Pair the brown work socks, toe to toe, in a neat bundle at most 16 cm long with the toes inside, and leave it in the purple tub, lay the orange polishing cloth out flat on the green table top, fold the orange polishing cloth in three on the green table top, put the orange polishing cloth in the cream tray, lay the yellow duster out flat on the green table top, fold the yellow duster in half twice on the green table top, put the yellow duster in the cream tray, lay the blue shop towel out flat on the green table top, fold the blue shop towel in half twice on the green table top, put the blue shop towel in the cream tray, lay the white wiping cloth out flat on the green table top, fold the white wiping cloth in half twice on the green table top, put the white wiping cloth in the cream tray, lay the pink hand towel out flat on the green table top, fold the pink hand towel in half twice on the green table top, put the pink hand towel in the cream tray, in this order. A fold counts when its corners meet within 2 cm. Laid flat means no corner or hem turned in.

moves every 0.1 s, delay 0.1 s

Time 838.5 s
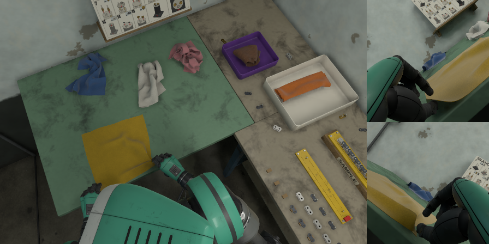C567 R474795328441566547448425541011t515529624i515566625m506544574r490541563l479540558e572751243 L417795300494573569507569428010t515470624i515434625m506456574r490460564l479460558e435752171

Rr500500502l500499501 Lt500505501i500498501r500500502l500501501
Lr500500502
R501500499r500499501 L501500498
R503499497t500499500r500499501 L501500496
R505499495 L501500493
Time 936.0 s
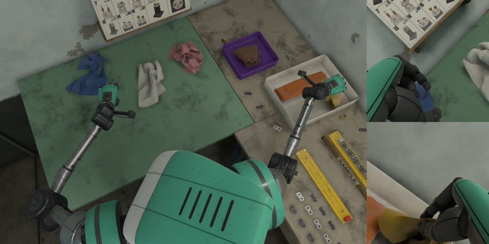C567 R668778410542588523577452543000t514536626i517552626m506545566r490542559l478541553e592757310 L433763392498591542503542409020t515477624i515429625m506457574r490460566l479461560e394735275

R485513493502501497500
R487512493501500498500
R487511494
R488511493500500499500
R488510494
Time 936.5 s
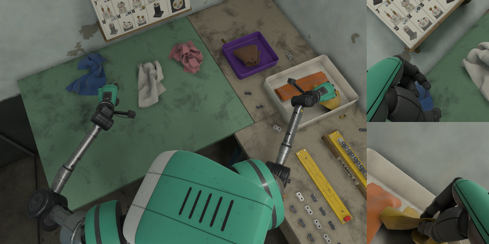C567 R660785406545586525575449542000t514536626i517552626m506545566r490542559l478541553e587762305 L433763392498591542503542409020t515477624i515429625m506457574r490460566l479461560e394735275

R489510494500500499500
R489509494501500499500
R489508494
R490507495
R491507495
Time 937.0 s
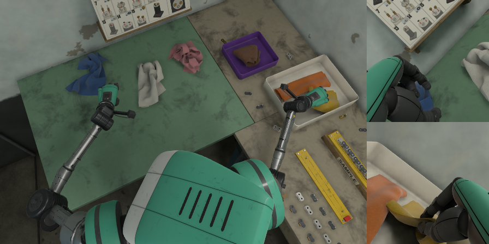C567 R655789403546585526574447541000t514536626i517552626m506545566r490542559l478541553e584765300 L433763392498591542504542409020t515477624i515429625m506457574r490460566l479461560e394735275

R491507496
R492506496499500501500
R492505496
R493504495
R495502497
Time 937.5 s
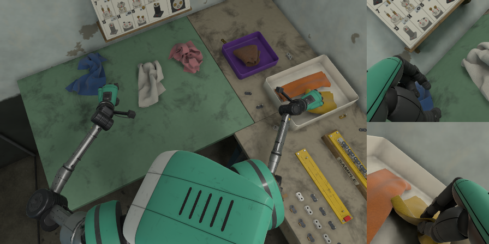C567 R651793401545585525575448541000t514536626i517552626m506545566r490542559l478541553e581767298 L433763392498591542504542409020t515477624i515429625m506457574r490460566l479461560e394735275

hold
hold
hold
R496504499499500502500
R493507498499500503500e500500497
R493508498498500503500
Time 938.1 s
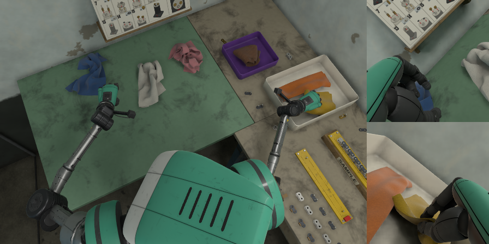C567 R649794400544586524576450542000t514536626i517552626m506545566r490542559l478541553e580767297 L433763392498591542503542409020t515477624i515429625m506457574r490460566l479461560e394735275

R496505499498500503500t501511497i501493498m500499501
R499503500t501508498i500497499m500499502r500500502l500500502
R502500501t501506498i500499499m500499505r500500503l500500503
R505498503t501498499i499507500m500500506r500501504l501498505
R506497504t501504499i500502500m500500505r500500502l501498503
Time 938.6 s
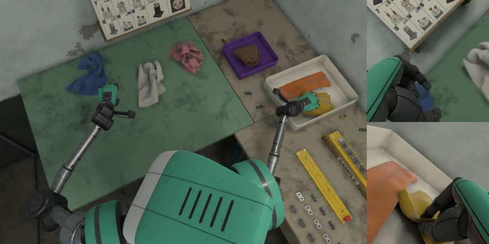C567 R648796400541588523577453543000t514536625i516552626m506543570r490542561l478541556e581767298 L433763392498591542504542409020t515477624i515429625m506457574r490460566l479461560e394735275

R506497503t500498499i499507499r500500502l500499503
R504498502t500500499i500503499
R501498500499500502500t500493500i499507500r500499501l500500501
R497498499498500504500t500497500i500503500r500499501
R494498497497500506500t500492500i499507500
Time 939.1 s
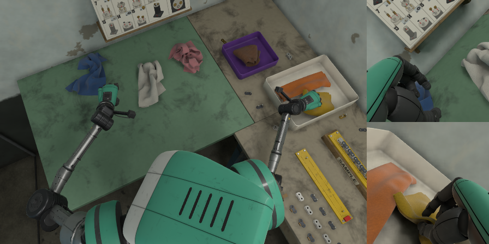C567 R650795401540589522578455543003t515534624i516560625m506543574r490541564l478539560e582766299 L433763392498591542503542409020t515477624i515429625m506457574r490460566l479461560e394735275

R492499496497500506500t500497500i500502500r500499501
R492499496497500506500t500493500i499507500
R492498496497500506500t500490500i500511500
R494495497497500505500t500489500i500512500r500500501
R496492497498500504500
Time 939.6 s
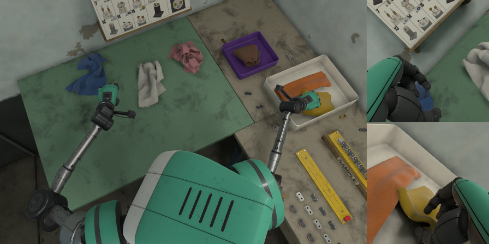C567 R645794399530594517582465545020t515523624i515571625m506543574r490540566l479539560e581766300 L433763392498591542504542409020t515477624i515429625m506457574r490460566l479461560e394735275

R498488498498500503500t500496500
R498484498498500503500
R499482499498500503500
R500481498498499503500
R502481498498498503500
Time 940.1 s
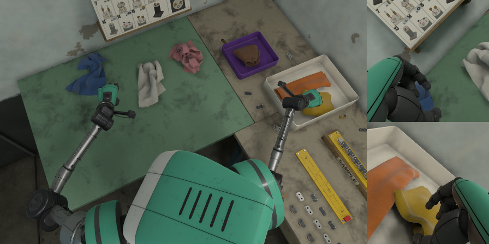C567 R644788398525596514584471546028t515517624i515576625m506543574r490540566l479539560e583765301 L433763392498591542504542409020t515477624i515429625m506457574r490460566l479461560e394735275

R504481496498496504500
R506482494498495504500
R509481492497495504500
R512481491497495504500
R513479490497495505500
